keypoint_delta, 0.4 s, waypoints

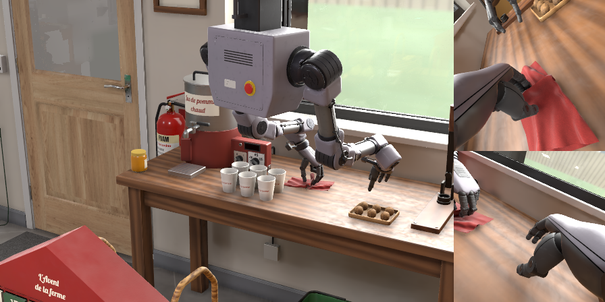R 559 983 2517, -21 94 28, 31 -20 93, 58, tips 15 10 125, 24 83 125, 5 83 125, -14 83 121, -36 84 109. L 336 1032 2676, -12 99 6, -92 -13 37, 24, tips 15 -28 125, 22 -68 125, 5 -66 125, -11 -40 66, -27 -38 59. Base. Camera 1850, 0 32 95, 100 1 0

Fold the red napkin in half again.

R500500500501499504498501495t500500500i500500500m500500500r500500500l499501500 L498501500504500500496500503t500500500i500502501m500499500r500500500l500500500 B500500500
